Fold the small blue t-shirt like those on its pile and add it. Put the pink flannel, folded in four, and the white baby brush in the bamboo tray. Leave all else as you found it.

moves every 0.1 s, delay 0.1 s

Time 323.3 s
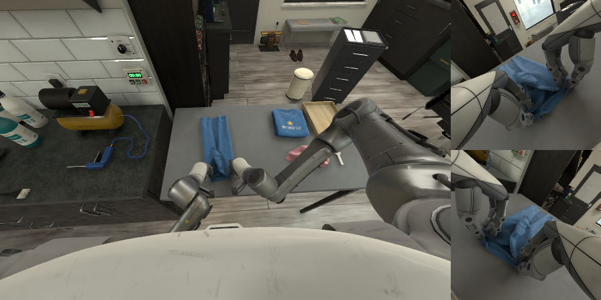C558 R512668325481598508467486593005t516537635i525556636m507559636r488563631e601582328 L485668321517598512491514401008t516464635i525440636m507440636r489440632e431645218

Rt501512496i499494498m499494498r500493500 L500501501t501493500i500506499m500500499r500506500
R499501501t502521493i497490496m499492497r500492500 Lt501493499
Rt503528490i496488495m499491496 Lt501495498m499502499
Rt503527490 Lt502487496i498507498m499506499
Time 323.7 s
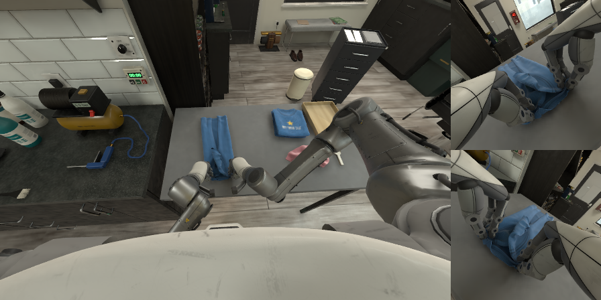C558 R511668326481598508467486594001t516537635i525552635m506557636r488554631e601582328 L485668322517598512491514401000t517460636i526446636m507442635r489447632e431645219

Rt503526490 Lt502479492i496511495m499509497
Rt503526490i499486494m500493497 Lt503473489i495514494m500509496
Rt503526490 Lt503473489
Rt503526490 Lt503474490
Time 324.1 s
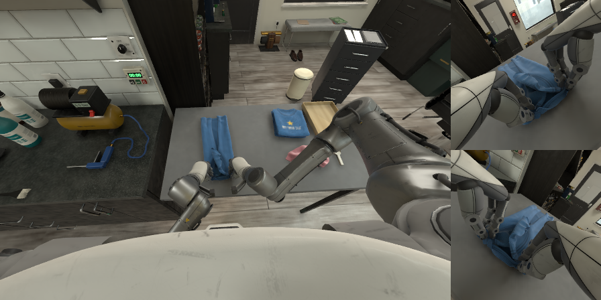C558 R511668326481598508467486594000t516538635i523553635m506555635r488551631e601582328 L485668322517598512491514401000t517459635i525445636m506445635r489448632e431645219

Rt503526490 Lt503474489
Rt503526490m500493497 Lt503474489i499516493
R500498499t503526490 L499498500t503474489
R500494500t503526490 L499494500t503474490
R500489500t503526490 L499489500t503474490
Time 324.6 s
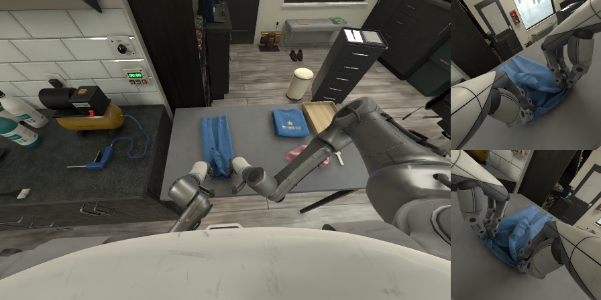C558 R511667326481598508467486594000t517539635i526552635m506555635r488551631e601582328 L485667322517598512491514401000t517459635i527447635m507444635r489448632e431645219

R500485500t503526490m500492496e500488504 L499484500t503475490i494512495
R500483501t503526490 L499482501t503474490e498500511
R499483501t503526490 L499484501t503474489e492500515
R499486501t503526490 L499487501t503474489i495513494e492501514
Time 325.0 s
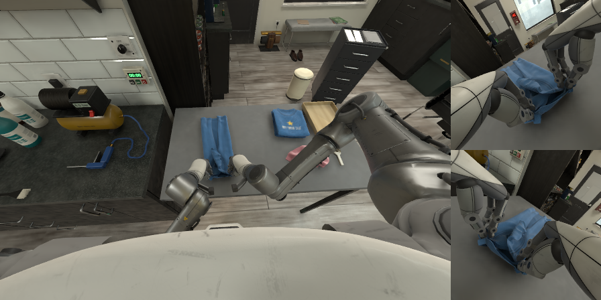C558 R511663326481598508467486594000t517540635i526552635m507555635r489551631e602578329 L485663323517598512491514401000t517458635i526448635m507444636r489448632e431646221

R499490501t503526490 L499490501t503474489e497501510
R500495500t503526490 Lt503474489
Rt503526490 Lt503474489i500517493
Rt503526490 Lt503474489
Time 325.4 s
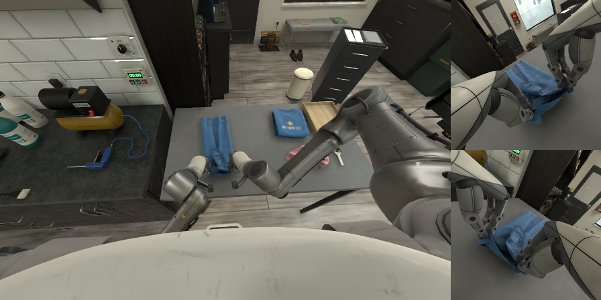C558 R511658327481598508468486594000t517540635i526553635m507555635r489551631e602575330 L485658323517598512491514401000t517458635i521445636m507444636r489448632e429646225

Rt503526490 Lt503474489i502517493
Rt503526490 Lt503473489
Rt503526490 Lt503473489
R500498499t503526490 L499498499t503474489
R500493501t503526490 L499493501t503474489
R499487503t503526490 L499487503499500500500t503474489
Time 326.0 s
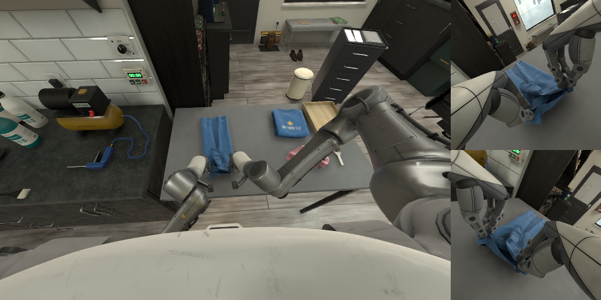C558 R511658327481598508467486594000t517541635i527553635m507555635r489551631e602575330 L485658323517598512491514401000t517459635i518445636m507445635r489448632e429646225

R499480507498500500500t503526490 L499480506t503474489e499501524
R499475510t503526490 L498474510498500499500t503474489e494501534
R498470514497500500500t503526490 L497470514497500499500t503474489e491499545
R497469518497500500500t503526489 L496469518497500499500t503474489e497498548
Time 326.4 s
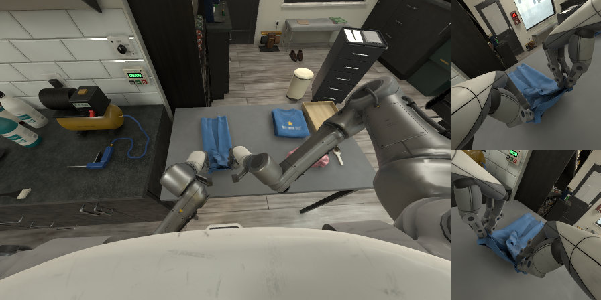C558 R511652329481598506468488594000t517541635i527553635m507555636r489551631e604568331 L484652326517598511491513401000t517459635i518445636m507445635r489448632e428646233

R496469522497500500500t503526489 L496469522497500500500t503474489e504496548
R496470526497500500500t503526489 L497470525497500500500t503474489e506494549
R497473529497500500500t503526490 L497473528497500499500t503474489e495489553
R496477531497500500500t503526490 L496478531497500499500t503474489e488486552
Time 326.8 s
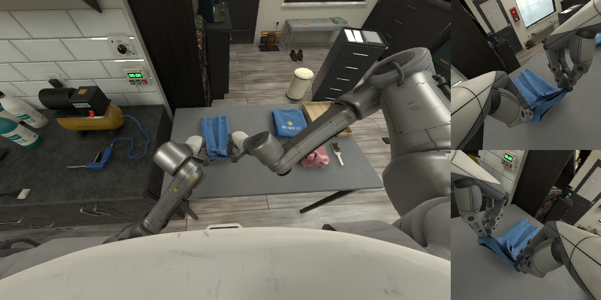C558 R510640337480598502468492594000t517541635i527553635m507555636r489551631e605552333 L483640334518598507492509401000t517459635i518445636m507445635r489448632e429645253

R495481532498500500500t503526490 L494482533497500500500t503474489
R495484533498500500500t503526489e495475501 L494484534498500500500t503474489
R496487535498500500500t503526489e493476502 L495487535498500499500t503474489
R495489536497500500500t503526489 L495489536498500499500t503474489
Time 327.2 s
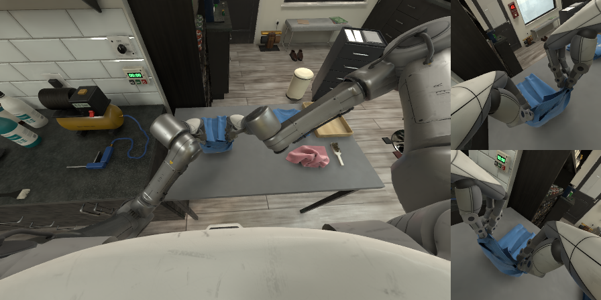C558 R508630352481598497467496594000t517541635i527553635m507555636r489551631e605540332 L481630349519598502492503400000t517459635i518445636m507445635r489448632e427639272

R495492537497500500500t503526489 L494492537498500499500t503474489
R495495537498500500500t503526490 L494496537498500499500t503474489
R495500537498500500500t503526490 L494501537497500499500t503474489
R495504537497500500500t503526489e480493507 L495504537497500500500t503474489
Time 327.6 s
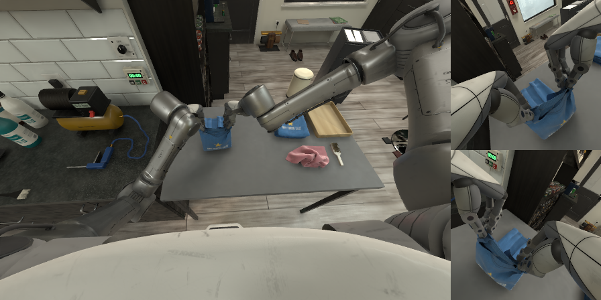C558 R506628368481598492467501594000t517541635i527553635m507555636r489551631e600534334 L479628364521598497491499400000t517459635i518445636m507445635r489448632e427633284

R495507537497500500500t503526489 L495507537498499500500t503474489
R495509536497501499500t503526489 L494510536498499499500t503474489
R495512534497501499500t503526489 L495513534497500499500t503474489
R496514532497500499500t503526490 L495515532497500499500t503474489
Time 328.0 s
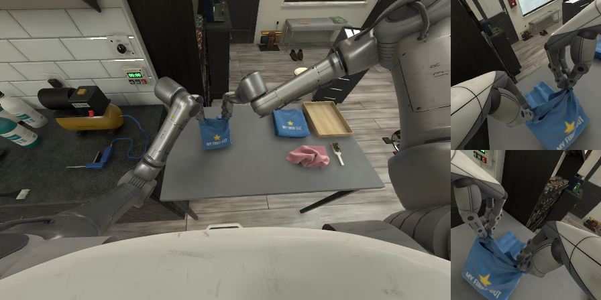C558 R504630383481597487467506594000t517541635i527553635m507555636r488551631e591531337 L477630380521597492491494401000t517459635i518445636m507445635r489448632e428627294

R496518531497500500500t503526490 L495519531498499500500t503474489
R496522530497500500500t503526489 L495523530498499500500t503474489
R497525527497501499500t503526489 L496526528497500500500t503474489
R497526525497501499500t503526489 L496527525497500499500t503474489
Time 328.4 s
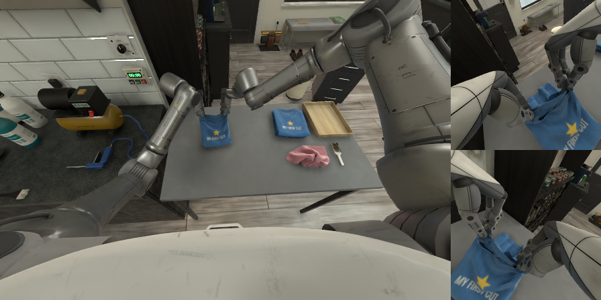C558 R502638397481596481467512594000t517541635i527553635m507555636r489551631e578533340 L475638394522597486491488401000t517459635i518445636m507445635r489448632e430622301

R497526521498500499500t503526489e457517505 L497527520498499500500t503474489
R497524517499500499500t503526489e464522503 L497526516499499500500t503474489
R499521511t503526490e479526502 L498522511499500501500t503474489
R500516507500501498500t503526490e491526501 L499517507t503474489
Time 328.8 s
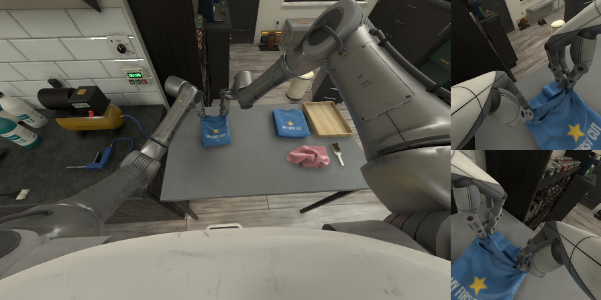C558 R501649407482595476467517593000t517541635i527553635m507555636r489551631e562539342 L474649403523596481491483402000t517459635i518445636m507445635r489448632e433618306

R501509502t503526489 L500509503t503474489
R501503498500500499500t503526489 Lt503474489
Rt503526489 Lt503474489
Rt503526489 Lt503474489
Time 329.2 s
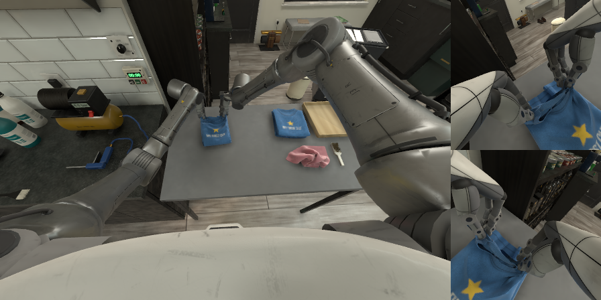C558 R501654409483596476468518593000t517541635i527553635m507555636r489551631e560545342 L474654405522596481491482402000t517459635i518445636m507445635r489448632e433617307

Rt503526490 Lt503474489
R500499497t503526490 Lt503474489
R500499496t503526489 Lt503474489
R501499494t503526489 L501499499t503474489
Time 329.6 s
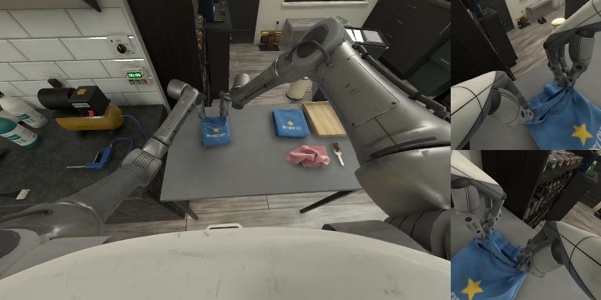C558 R501654409483596476468518593000t517541635i527553635m507555636r489551631e560545342 L474654405522596481491483402000t517459635i518445636m507445635r489448632e433617307

Rt503526489 Lt503474489
Rt503526489 Lt503474489
Rt503526490 Lt503474489
R500499497t503526490 Lt503474489
R500500497t503526489 L500500499t503474489
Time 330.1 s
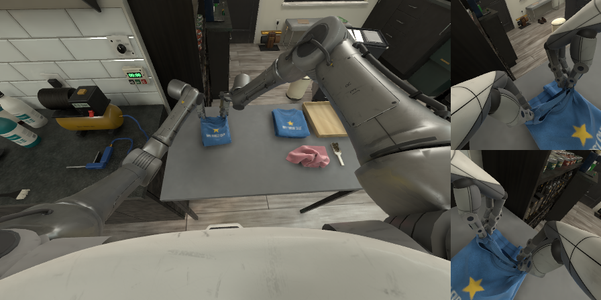C558 R501654409483596476468518593000t517541635i527553635m507555636r489551631e560544342 L474654405522596481491483402000t517459635i518445636m507445635r489448632e434617307

R500502497t503526489 L500502499t503474489e497496503
R501505498501500500500t503526489e504514500 L500506500t503474489e494495503
R501509499502500499500t503526489e505518500 L499509501501500501500t503474489e494495503
R502512500502500499500t503526489e504521500 L499511502502500501500t503474489e497497502
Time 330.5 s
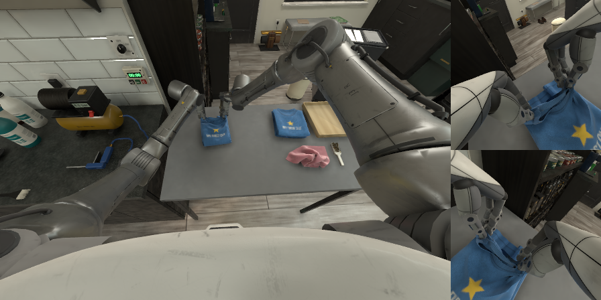C558 R501655409483596476468517593000t517541635i527553635m507555636r488551631e560546342 L474655406522596481491483402000t517459635i518444636m507445635r489448632e432616307

R500512499502500500500t503526490e503521499 L500512502t503474489
R500511499502500501500t503526490e502520499 L499511501502500500500t503474489
R500509499502500501500t503526489e502519499 L500509500t503474489
R501506498t503526489e502515499 L500506500t503474489
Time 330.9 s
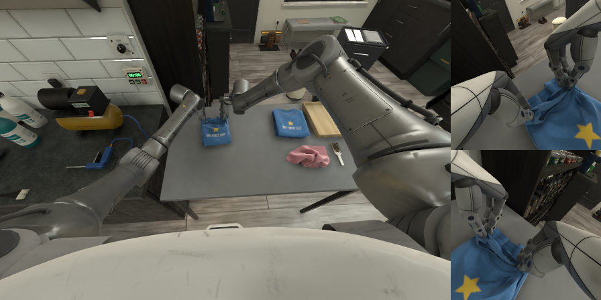C558 R501660410484596478468516593000t517541635i527553635m507555636r488551631e563553342 L474660407521596483491484402000t517459635i518444636m507445635r489448632e431616307

R501502497501500500500t503526489 L500502499501500500500t503474489
R501500497t503526489 Lt503474489
Rt503526489 L500499499t503474489
Rt503526490 Lt503474489
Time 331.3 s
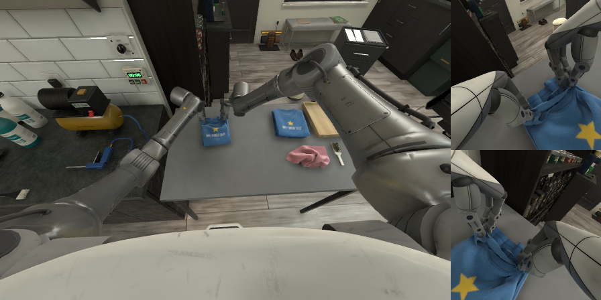C558 R501662411484597480468514594000t517541635i527553635m507555636r488551631e564556342 L473662407521596484491486401000t517459635i518444636m507445635r489448632e431617306

R500499497t503526490 Lt503474489
Rt503524490i495487494m499492496r500501500 Lt503475490i503516494m499507497
R500499498t501513494i497497498m499501498r500508501 L500499499t501487495i504508497m499499499r500492501
R500499499501500500500t499495499i499512501m499513500r500515501e501509499 L499499501501500500500t499506499i504491500m499487500r500486501
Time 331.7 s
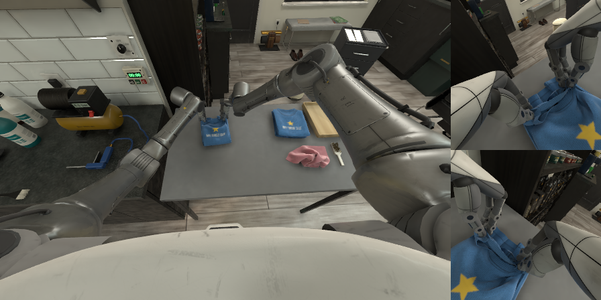C558 R501662411484597480468514594000t517541635i527553635m507555636r488551631e564556342 L474662407521597485491486401000t517458635i521445636m507445635r489448632e431617306

R500499500t497485500i499516500m499519501r500526502e503513499 L499499502t497516499i501478501m500478501r500474501
R501500502502500501500t497481500i499520500m499516500r500519500e501511499 L499500503502500500500t497518500i501478500m500482501r500483499
R500500502t498487500i499515499m500510500r500509499e498509499 L500500504t498513500i500485499m500491500r500490498
R499499503502500501500t499496500i500507500r500502498e496508499 L499500505502500500500t499504500i500495499r500498499
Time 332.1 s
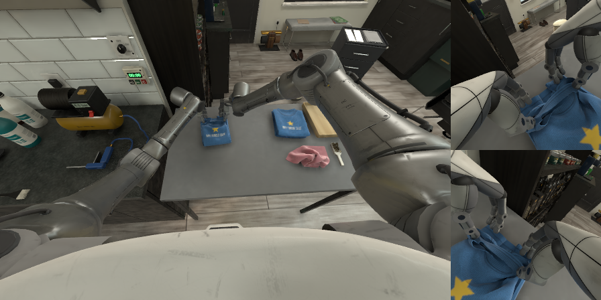C558 R501663412483597481467512594031t515527634i525573636m506574635r488577632e565559341 L473663409521597486491488401032t515474634i525425636m507424636r489424632e432617307

R499499503502500501500r500500499e495507499 L499499505502500500500i500499499
R500500503503500501500e494507500 L499500505503500500500
R500501504e494508498 L499499506503500500500
R500500505503501501500e494509499 L499499506503500500500
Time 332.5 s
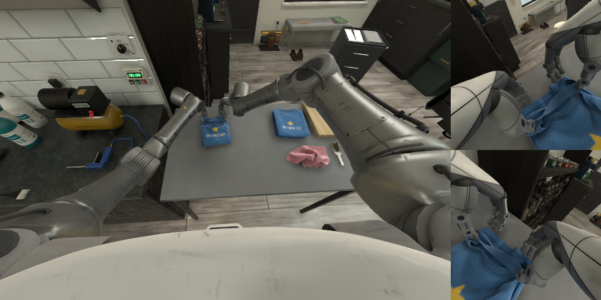C558 R501663415482597484467509594036t514525634i525576636m506577635r488577631e565561341 L473663412521597489491491401036t514475634i525423635m507424636r489423631e432616307

R499500505503501501500e494510499 L499500507503500499500
R499499506503500501500e492509499 L499500507503500499500
R499499507503500501500e492510498 L499499508503500500500
R500498507504500501500e492508499 L499499509504500500500
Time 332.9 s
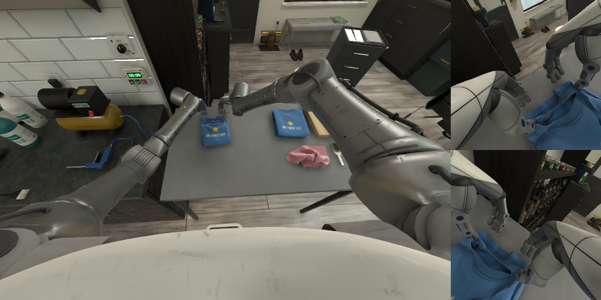C558 R500663418481597487467506594036t514525634i525576636m506577635r488577631e563564341 L472664415522597492491494401036t514475634i525423635m507424636r489423631e433615309

R500499506504500501500e492509499 L499498508504500500500
R500498505503500501500e492508499 L499498506503500500500
R499499502502500501500 L499498504502500500500
R500497501 L500497503
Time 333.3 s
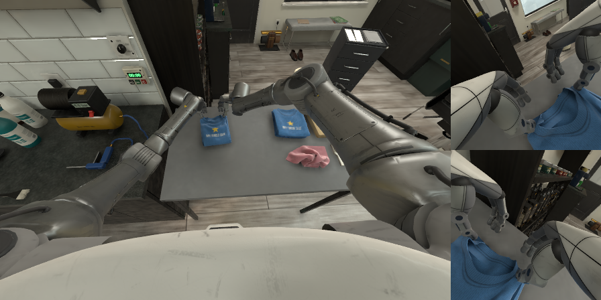C558 R500663423479597491467501594036t514525634i525576636m506577635r488577631e562567340 L472664419522597497491499400036t514476634i525423635m507424636r489423631e434614310

R500492500 L500492502501499500500
R500484499 L500485501
R501478495499500499500e505486503 L499479498498500500500
R503475490497500498500e510482503 L500476494496500500500
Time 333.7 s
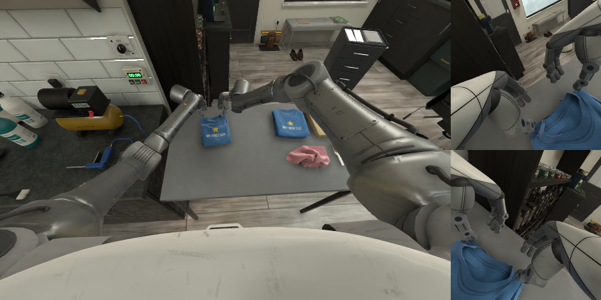C558 R499660424479597492467501594036t514525634i525576636m506577635r488577631e561565340 L472660420522597498492500400036t514475634i525423635m507424636r489423631e434613310

R503476486495500498500 L501477489495500500500
R503482484495500499500 L501482487496500501500
R501490488 L500490491
L500496496499501500500
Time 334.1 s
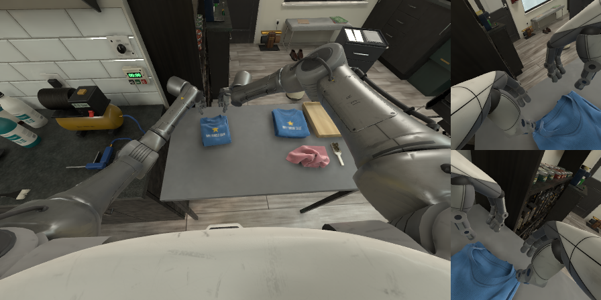C558 R501652420481597487467507594036t514525634i525576636m506577635r488577631e566556342 L472651417521597493492494400036t514475634i525423635m507424636r489423632e431612311

R500499496
L500499499499500500500
L500499499
hold
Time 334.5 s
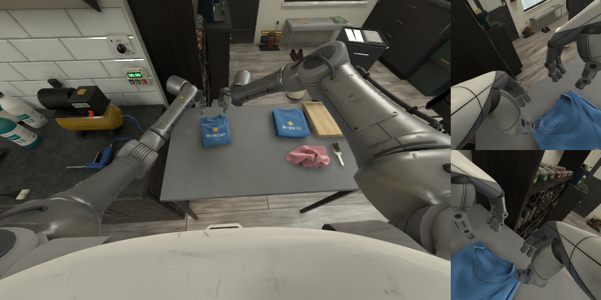C558 R501652420481597486467507594036t514525634i525576636m506577635r488577631e567555342 L472651416521597491491493401036t514475634i525423635m507424636r489423632e431611311

hold
R500499495 L501499497t500501500m500499500r500499500
R499500494499501499500t499497500i500503500m500503500r500503500 L501500496499499500500t499504500i500496501m500495500r500495500
R499502492498501499500t499493500i500507500m500507500r500507500 L502501494498498500500t499507500i500492501m500492500r500492500
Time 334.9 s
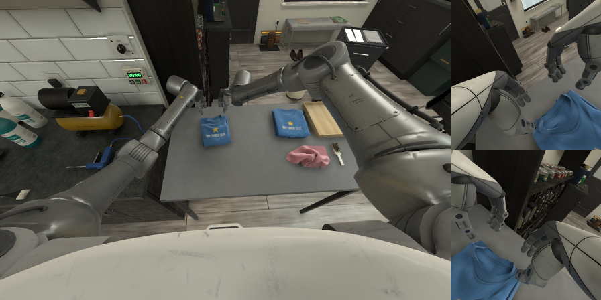C558 R501652419481597486467507594036t514525634i525576636m506577635r488577631e567555342 L472652416521597491492493401037t514476634i525423635m507423636r489423632e431611311

R499503490498501499500t498490500i500510500m500509500r500510500 L502502493497498500500t499508500i500491500m500491500r500491500
R499505489498502499500m500507500 L502505491496498500500t499506500
R499506490 L502506491496497500500
R498508492499501500500 L502508491497497500500
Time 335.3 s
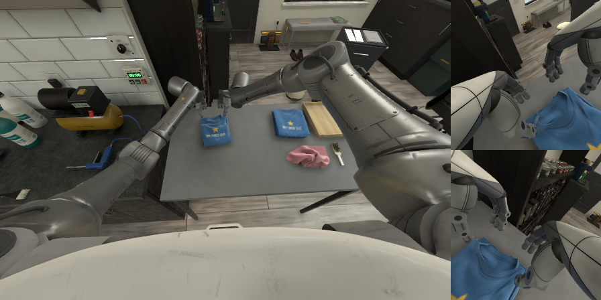C558 R500654416482597483470511595055t513515634i525586636m507586636r488587631e566555342 L473653413522597487495488401054t513484634i525414635m507413636r489413632e432612311

R499507494499501500500 L502508493498498500500
R499506494 L501507495498499500500
R500504495 L501505496499499500500
R500502497
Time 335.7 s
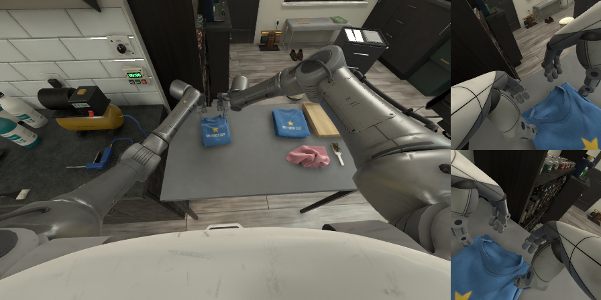C558 R499657415482597482471512595056t513515634i525587636m507587636r488587631e566558342 L473657411522596484498484401055t513485634i525413635m507413636r489413632e433614310

R500500498
hold
hold
R501501497 L500501498
R501503497 L500504498
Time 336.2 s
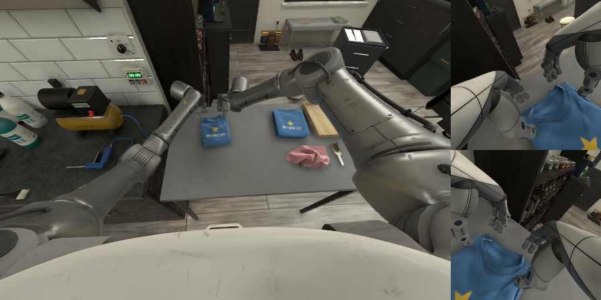C558 R499657415482597482471512595056t513515634i525587636m507587636r488587631e566558341 L473657410522596485498485401055t513485634i525413635m507413636r489413632e433614309

R500506497 L500507498
R499509498 L500508498
R500511498 L500510498
R500512497 L500512498
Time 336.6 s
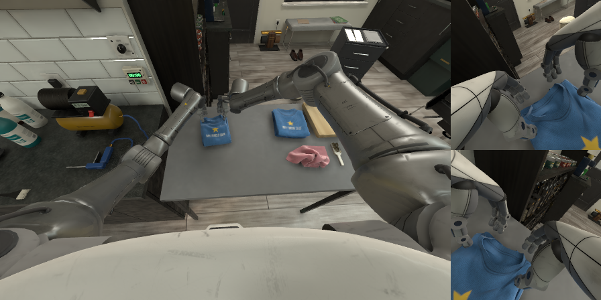C558 R499660415482597482470512595056t513515634i525587636m507587636r488587631e565561341 L473660410523596485498485401055t513485634i525413635m507413636r489413632e433615309

R500511498 L500511499
R500510498e488510498 L500509498
R500507497e490508499 L500507498
R499504497 L500505498
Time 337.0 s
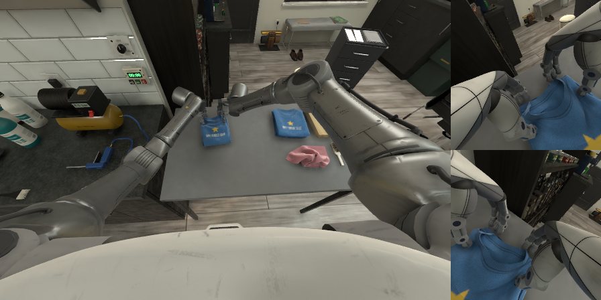C558 R499666415482597482470512595056t513515634i525587636m507587636r488587631e562565340 L473665410523596484498484401055t513485634i525413635m507413636r489413632e434616308

hold
hold
R501500497
Rt500501499
Rt501505500i500498500m500498500r500498500 Lt501496500i500502500m500502500r500502500
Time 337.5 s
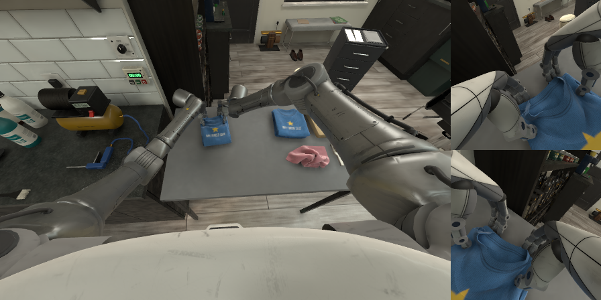C558 R499667415482597482470512595056t513515634i525587636m507586635r488587631e561566340 L473667410522596485498485401055t513485634i525413635m507413636r489413631e435616308

R501500496499501500500t501507500i500495500m500495500r500495500 L500500498499500500500t501493500i500505500m500505500r500505500
R501500495498501499500t501505500i500495500 L500500497m500505500r500505500
R501500494498500499500t501504500i500494500m500495500r500495500 L501500496498500500500t501495500i500505500m500505500r500505500
R501500494t501504500i500494500m500495500r500495500 L500499496498500500500t501496500i500505500m500505500r500505500
R501500494498500500500i500494500m500495500 L500500496498500500500t501496500i500505500m500505500r500505500
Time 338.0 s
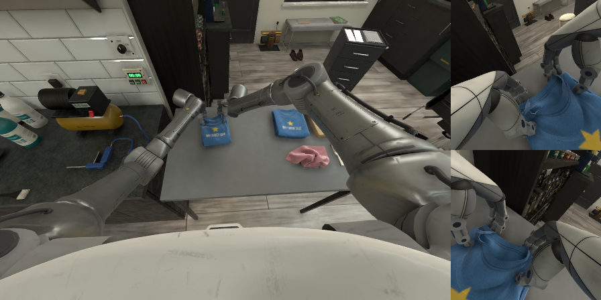C558 R499667415483597481471514595045t514520634i525581636m507581635r489583631e561566340 L473667409522596483498483401044t514479634i525418635m507419636r489418631e435616308

R501500494498500499500t501504500i500494500m500495500r500496500 L500500497498500500500t501496500i500504500m500506500r500505500
R501500494498500499500t501504500i500494500m500495500r500496501 L501499496t501496500i500505500m500506500r500505500
R501500494498500500500t501504500i500494500m500495500r500496501 L500499496498500500500t501496500m500506500r500505500
R501499494498500500500t501505500i500493500m500495500r500496500 L500499496t501496500i500504500m500506500r500505500
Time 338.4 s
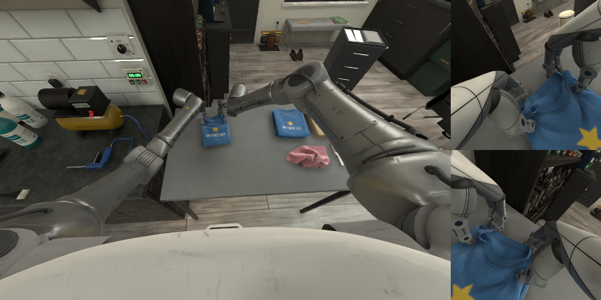C558 R499667414484596479471516594034t514524634i525573636m507575635r489577631e561566341 L473667408522596481498481402033t514474634i525424635m507425636r489424631e435616308

R502500493498500499500t501505500i500493500m500495500r500495500 L500499497498500500500t501496500i500504500m500506500r500505500
R502500494498500499500t501505500i500493500m500495500r500495500 L500499496t501495500i500504500m500506499r500505500
R501499495t501505500i500493499m500495500r500496500 L500499496498500500500t501495500i500505500m500506499r500505500
R501499495498500500500t501505500i500493499m500495500r500495500 L500500496t501495500i500505500m500506500r500505500
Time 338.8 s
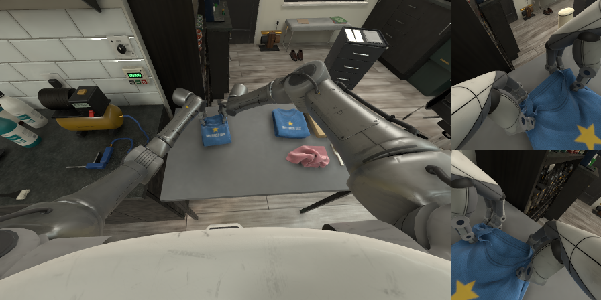C558 R500667412484596476471518594021t515530634i525565636m507569635r489572631e561565341 L473667407522595478498478402023t515470634i525430635m507432636r489431631e435616308

R501499495t501505500i499494500m500495500r500496500 L500499497498500500500t501495500i500505500m500505500r500505500
R501499495498500499500t501506500i499495500m500495500r500495500 L500499496t501495500i500505500m500506500r500505500
R501499495t501506500i499494500m500494500r500496500 L500499496499500500500t501494500i500505500m500507499r500505500
R501499495499500500500t501507500i500493499m500494500r500495500 L500499496498500500500t501494500i500505500m500507499r500505500
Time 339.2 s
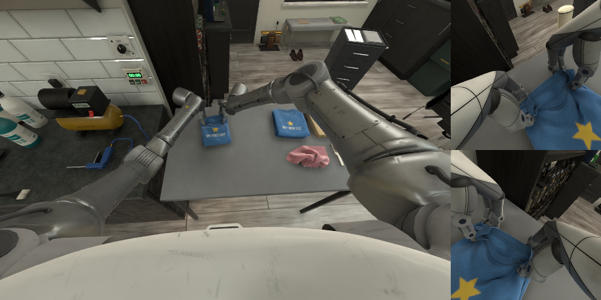C558 R500668411485595474471521593012t516533635i525559636m507564636r489566631e561565341 L473667406522594476498476403013t516466635i525436635m507437636r489437632e435615308

R502499495499500500500t501508499i500492498m500493499r500495500 L500499496t501493499i500506500m500508499r500506500
R502499495498500499500t501504499m500492499r500495500 L500500496498500501500t501496499i500506500m499508499r500506500
R501499495i499497499m499492499r500495500 L500500496i500507500m499503499r500506500
Rm499492498r500495500 L500499497499500500500i499508499m499502498r500505499
